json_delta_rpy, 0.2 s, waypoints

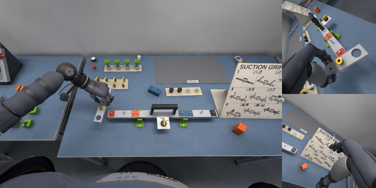R 337 -458 417, 0 0 -100, 100 0 0, 96, tips 15 -12 123, 21 106 124, 4 106 125, -13 107 122, -28 104 102. L 433 231 102, 0 1 -100, 0 100 1, 30, tips 15 -24 124, 24 -69 126, 6 -69 125, -10 -40 59, -21 -40 54. Base. Head 6 57. Camera 119 8 690, 54 6 -84, 10 -99 0

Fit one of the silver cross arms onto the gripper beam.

{"right": {"position": {"x": 0.3, "y": -0.3, "z": -0.7}, "thumb": {"thumb_x": 0.0, "thumb_y": 0.1, "thumb_z": 0.0}}, "left": {"position": {"x": -30.5, "y": -93.6, "z": 30.0}, "rotation": {"roll": 0.0, "pitch": 0.0, "yaw": 4.0}, "grip": 0.17, "thumb": {"thumb_x": 2.4, "thumb_y": -27.6, "thumb_z": -8.4}, "index": {"index_x": -1.8, "index_y": 15.0, "index_z": -4.1}, "middle": {"middle_x": -0.5, "middle_y": 13.0, "middle_z": -4.5}, "ring": {"ring_x": 0.0, "ring_y": -1.0, "ring_z": -2.3}, "little": {"little_x": -0.2, "little_y": -1.7, "little_z": -3.2}}, "base": {"forward": -0.2, "left": 0.0, "turn_left": -0.1}, "head": {"pan": -0.1, "tilt": 0.0}}
